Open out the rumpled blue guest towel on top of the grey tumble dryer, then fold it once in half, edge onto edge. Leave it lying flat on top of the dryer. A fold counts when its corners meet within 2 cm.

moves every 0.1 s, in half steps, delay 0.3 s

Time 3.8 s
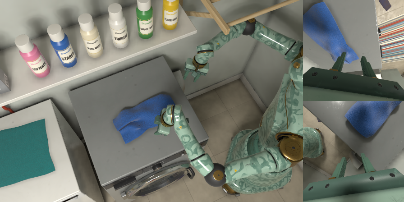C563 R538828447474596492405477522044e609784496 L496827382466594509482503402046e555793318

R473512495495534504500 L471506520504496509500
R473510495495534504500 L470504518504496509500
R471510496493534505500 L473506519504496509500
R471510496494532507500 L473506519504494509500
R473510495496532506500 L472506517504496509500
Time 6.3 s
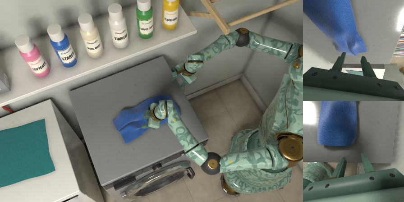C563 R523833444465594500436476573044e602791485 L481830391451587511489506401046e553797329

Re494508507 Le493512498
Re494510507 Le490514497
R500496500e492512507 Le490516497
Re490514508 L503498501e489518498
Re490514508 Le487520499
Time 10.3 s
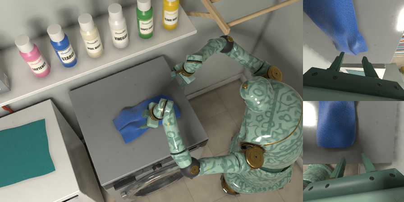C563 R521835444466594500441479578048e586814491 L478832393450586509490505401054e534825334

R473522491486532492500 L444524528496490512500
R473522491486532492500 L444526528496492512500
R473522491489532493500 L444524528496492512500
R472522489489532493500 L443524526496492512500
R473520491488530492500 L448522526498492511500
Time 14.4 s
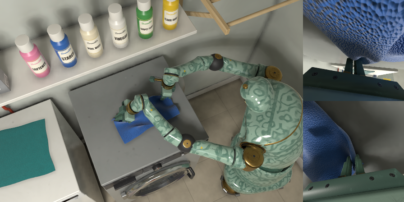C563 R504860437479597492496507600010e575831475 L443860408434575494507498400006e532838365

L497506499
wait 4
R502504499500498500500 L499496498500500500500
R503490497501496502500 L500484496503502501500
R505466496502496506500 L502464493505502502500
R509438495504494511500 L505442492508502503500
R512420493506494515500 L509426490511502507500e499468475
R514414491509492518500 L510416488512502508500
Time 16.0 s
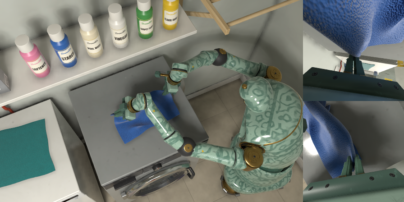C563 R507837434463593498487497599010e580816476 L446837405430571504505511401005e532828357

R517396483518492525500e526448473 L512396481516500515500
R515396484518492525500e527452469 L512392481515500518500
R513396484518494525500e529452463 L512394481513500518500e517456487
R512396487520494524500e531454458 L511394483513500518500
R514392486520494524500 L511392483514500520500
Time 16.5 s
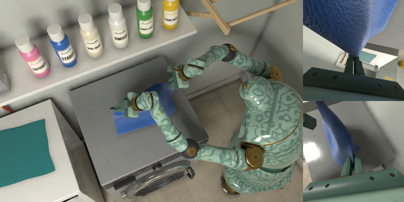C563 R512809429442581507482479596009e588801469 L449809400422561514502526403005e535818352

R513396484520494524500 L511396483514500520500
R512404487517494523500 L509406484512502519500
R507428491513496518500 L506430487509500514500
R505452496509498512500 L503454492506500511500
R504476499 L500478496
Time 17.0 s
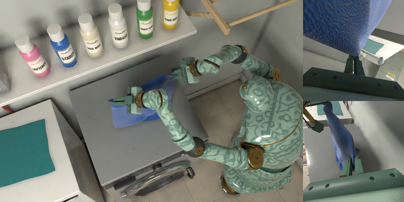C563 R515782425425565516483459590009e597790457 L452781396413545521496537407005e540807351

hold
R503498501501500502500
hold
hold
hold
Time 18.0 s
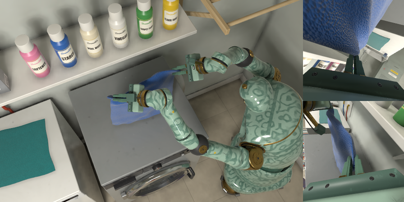C563 R516773424421558518485453587009e599788453 L453773395411539523494540409005e542805352

hold
hold
hold
hold
hold
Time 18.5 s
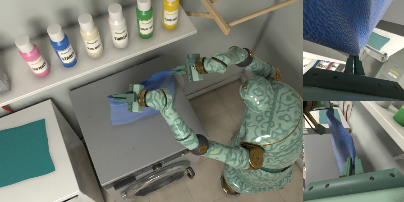C563 R516773424421558518485453587009e599788453 L453773395411539523494540409005e542805352

hold
hold
hold
hold
hold
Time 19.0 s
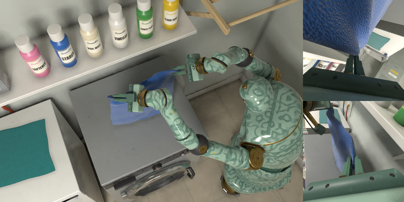C563 R516773424421558518485453587009e599788453 L453773395411539523494540409005e542805352

hold
hold
hold
hold
hold
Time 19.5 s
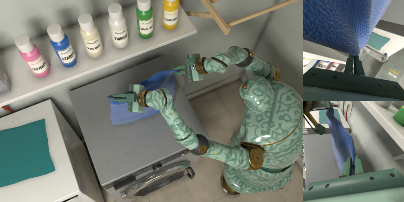C563 R516773424421558518485453587009e599788453 L453773395411539523494540409005e542805352

hold
R499496509501500504500 L498498507503500501500
R499494520503500507500 L496496519505502502500
R496494536502500512500 L492494535508506505500
R494492547502500516500 L488492547514508508500
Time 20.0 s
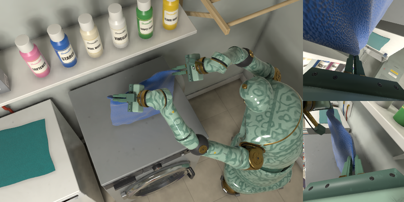C563 R516773424420557518485452587009e599788454 L453773395411538524493541409005e542804352

R494494552503500518500 L487496550515508507500
R494500547502500516500 L490500547513508506500
R499518530498500505500 L494518530506504500500
R506536511493498494500 L500538511501502491500
R512552487489496487500 L507556485496500484500
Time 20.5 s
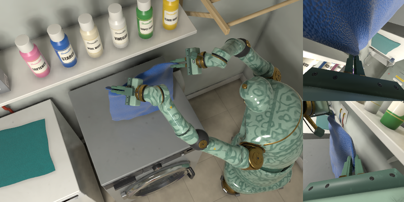C563 R514772435413545519492449586009e598790471 L450771407411531533486550415005e543805359

R518564469483494483500e481524518 L516566464491500478500e477530451
R526570451478494483500e477528513 L522572447491498476500e477532438
R532572439475494484500e476530511 L530576437488494475500e481536434
R536572431473492485500e473534508 L533576430486492475500
R537572428473492485500 L534576427486494475500
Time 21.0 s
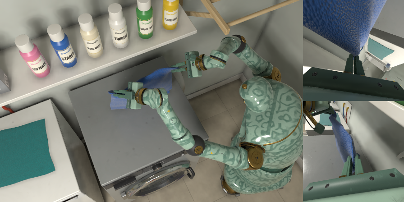C563 R517786430418556510484460590009e594795477 L453785402416544532492549413005e538812349

R537574428475494484500 L534576427487494477500
R535572429478496483500 L535574429490494480500
R536570431483496483500 L536574431491496482500
R536570431485498484500 L535576429490498485500
R536572431488498485500 L535576429491498486500
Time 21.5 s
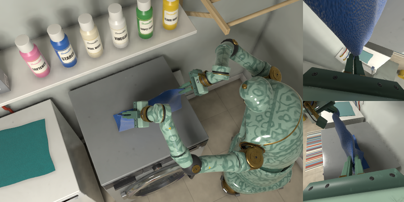C563 R526806412426567492475483595009e587804477 L462805384425562523506540409005e535822330

R536570431490498485500e482522470 L534574431492498486500
R535568433491498486500e485520472 L535574435492496486500
R532566439493498488500e487518473 L534572438493496488500
R530568444496498489500e485522467 L530572444495496487500
R529566446496500489500e488518468 L528570444496496489500
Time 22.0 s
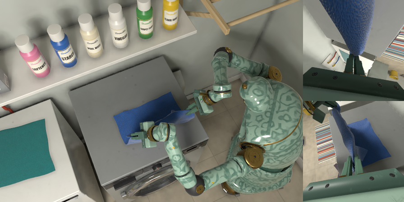C563 R535825393436575484472496596009e581811469 L471825365432571516512533406005e540833311

R529566448496500491500e490514469 L529570446496496491500
R529564448497498493500 L529568448496496491500
R526564451499498492500 L526568451496496491500
R522560457499498492500e496514472 L524566457497498493500
R520554467 L521558464498498494500
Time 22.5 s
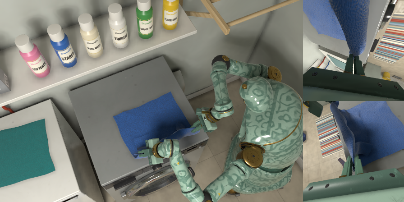C563 R543844379443580482471501596009e578816460 L479843351437577512518529406005e550841296

R514544475 L516546475
R510532486497500499500 L509534484
R505520492 L505522490
hold
hold
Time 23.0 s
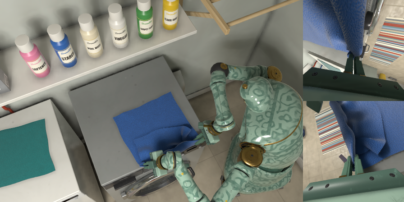C563 R546857371446582481471502596009e577820454 L483857342440579510520527406005e559845287

R501506502
L501506502
hold
hold
hold
R501504502501500497527 L501506502499500498540
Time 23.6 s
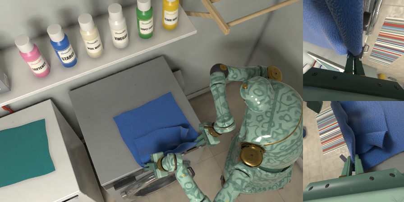C563 R547858370446582481470503595009e577821453 L483858342439579510520528406005e560845286

L501506502499500498540
L498502501499500498533
hold
R500496500 L503498501
hold
hold
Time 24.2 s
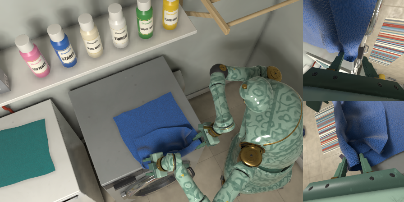C563 R547859370447583481470502595036e577821453 L483859342440580510521527406055e559845286

hold
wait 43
L500496500
R503494501 L502492499
R503484503 L503486501
R503474503 L505476502
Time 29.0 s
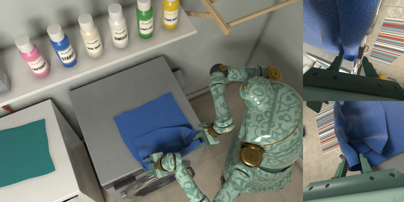C563 R547859370447583481470502595036e577821453 L483859342440580510521527406055e559845286

R505460507 L508462503
R501448513 L505452509501500497500
R485448529503500501500 L500452522501498491500
R468454544505500502500 L494460534501494485500
R447460559505500502500 L485466546501492480500
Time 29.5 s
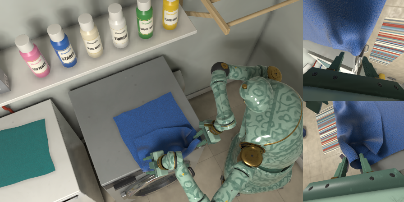C563 R547850372447583481470502595036e579816454 L484851343441580510521527406055e557843289

R436466569507502502500 L483470551500492477500
R432476573508502503500 L482476554499490475500
R431484571510500503500 L482484549499490475500
R429498572510500503500 L483496545499488475500
R426512571510502503500 L484506538497486475500
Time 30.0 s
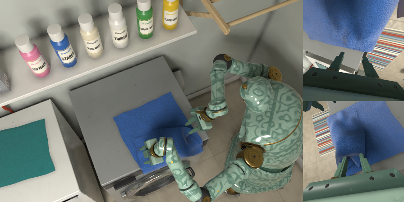C563 R533840388445582486471497596036e580812464 L480842355458590507532522408055e543834306

R426524569510502503500 L486510535495486476500
R426526569510502503500 L487512533495488476500
R426526569508502503500e489530515 L487512533497486475500
R426524569508502503500e490532512 L487512533497486475500
R429524566510500503500 L487510533496488478500
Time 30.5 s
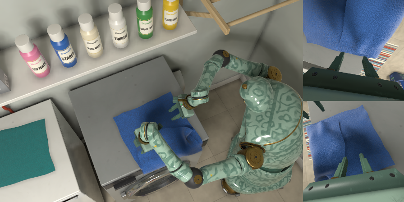C563 R512844406444582494472488595036e579815471 L475844366481598500547510412055e536825325

R437522558510500503500 L487508528495488481500
R452516544 L489504521497490486500
R471508526503502503500 L497504514499494492500
R489502511
hold
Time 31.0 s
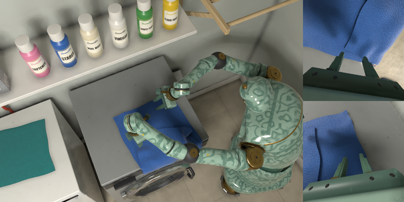C563 R493850423443582500472481594036e577822471 L472847374502600496558496418055e535820354

hold
hold
hold
R500498500500500500464 L500500500
R496506501 L498508501497500503500
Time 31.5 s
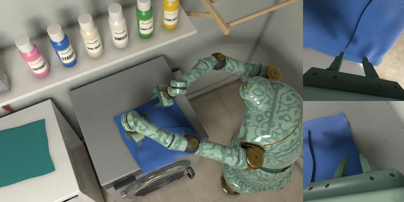C563 R492851424442581501473480594036e577823471 L472848374503600496558495419055e535819358

R493516505 L499522503493500509500
R490528508 L498542501490500512500
R487536511 L499552503489500515500
R489540511 L500550504492500512500
R494534507 L501540502497500508500
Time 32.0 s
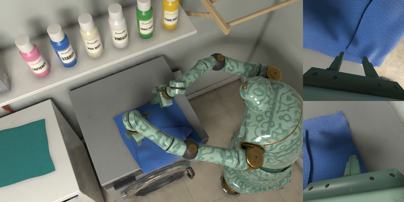C563 R490854425442581501473480594000e576825471 L471853375497600491559495419055e533823348

R499522503 L502524499
R503514501 L502510499
hold
R500514500
hold
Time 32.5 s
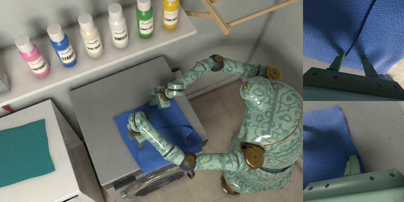C563 R488860427441581501473480594000e575829473 L471862375490599487559495419055e532829341

hold
L500502500500500500490
L500502500500500500490
L500502500500500500490
L500502500499500498490
L498502501499500498490
L499502503500500500490
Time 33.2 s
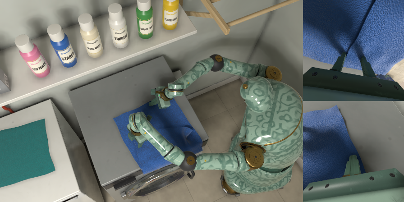C563 R488860427441580501473480594000e575829473 L471862375490599487559495419041e532830340

L498502501500500500490
L498504501500500500490
L498504501500502500490
L498502501500500500491
L498502501500500500493
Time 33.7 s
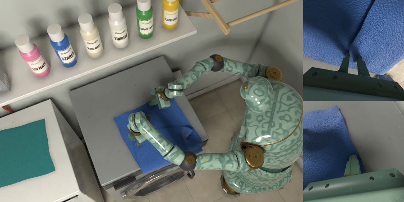C563 R488860427441580501473480594000e575829473 L471862375491599487559495420017e532829341

hold
hold
hold
hold
L500504500500500500490
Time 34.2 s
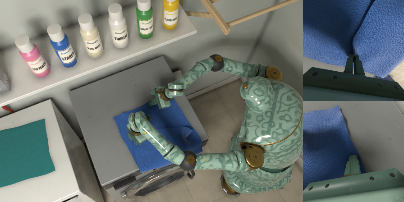C563 R488860427441580501473480594000e575829473 L471862375491599487559495419005e532829341

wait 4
L498500501
R501512502 L496496501
R498510507 L495488504503502501500
R496510512 L493478509506502504500
R493508526 L486468520512502508500
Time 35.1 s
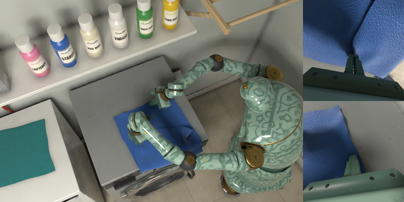C563 R488860427441580501473480594000e575829473 L471861375491599487559495419004e532829342

R492508540 L480466533517504511500
R488508554502500499500 L474470544520506514500
R486508563 L472474551520508518500
R482510571504502500500 L472482556516508520500
R482508575507504502500 L473490557510508522500
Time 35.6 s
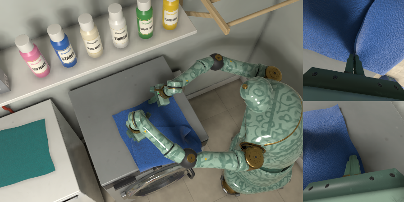C563 R487860433441581500473480594000e576829477 L468854381485599497557506418004e532827345

R481508580509504501500 L471496560509508522500
R481510580507502502500 L472496562509508522500
R480510582507502502500 L472496562509508522500
R480510582507502502500 L472496562506508521500
R479510581507504502500 L472496562506508521500
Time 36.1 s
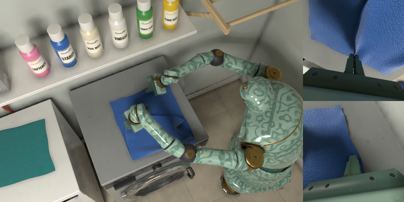C563 R482860451440579505475475594000e578830484 L460851396468594510548525416004e532827352

R482510582507504502500 L474496561509508522500
R483510579507502502500 L475496559508506521500
R481510574507502502500 L476496556508506521500
R484510566 L481496550506504517500
R488510552 L484500538506502515500
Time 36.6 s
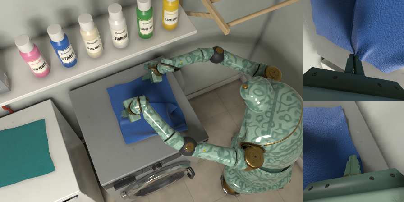C563 R477860472437577510477470592000e579832489 L453850412452586518536539415004e533829360

R493510537502502499500 L489500528504502511500
R494510524 L494500517
L497500510501500502500
hold
hold
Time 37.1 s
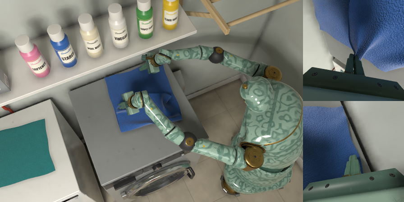C563 R473859484436576512478467592000e578833488 L449849422442578523528546416004e533830365

hold
R500510504
hold
L498502501
hold
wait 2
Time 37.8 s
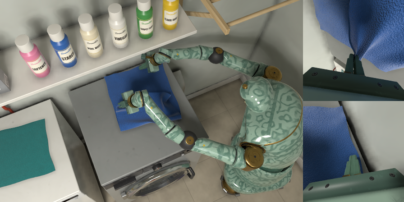C563 R473859485436576512478467592000e578833488 L449849423442578523528546416004e534830366

R501502502501500497540
R503492501501500497540
R507476497497504499540
R515470488494506496527
R522464479489512493500
R532462471483520489500 L502498499
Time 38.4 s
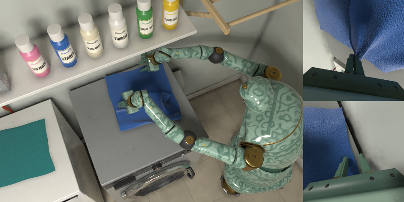C563 R474857486437577513479468592042e579831488 L448849423442578523528546416004e534830366

R537468467480524486500
R537472462480524486500
R536476461480524486500
R538478460480526486500
R538484460484528487500
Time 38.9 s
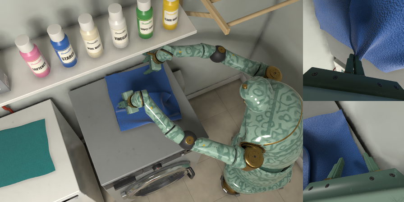C563 R481848478447584511493483598060e579824484 L448850423442578523529546416004e534830366

R536490459486530486500
R536494459485530484500
R533496457488530485500
R535496457488530485500
R535498457488530485500
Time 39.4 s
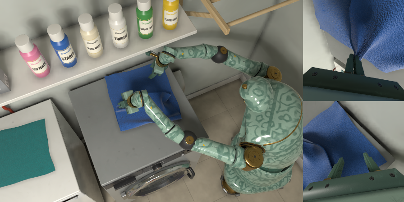C563 R491845467461592509519498598060e579818478 L448850423442578523529546416004e534830366

R535496457488530485500
R535496457488530485500
R536496454488532485500
R535496457488530485500
R535496457488530485500
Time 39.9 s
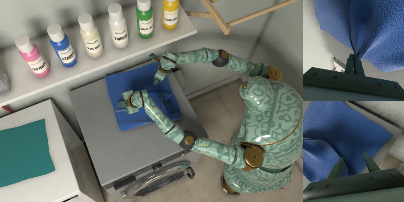C563 R500844455476597507546505588060e579816470 L448850423442578523529546416004e534830366

R535496457488530485500
R533496457488530485500
R531496458489526487500
R524496467492520490500
R516496481493512494500
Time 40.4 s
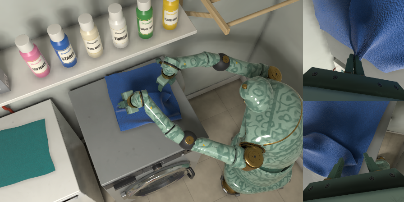C563 R509844444491600501570506571060e579814463 L448850423442578523529546416004e534830366

R509498490497506497500
hold
hold
hold
R503500501499502503486
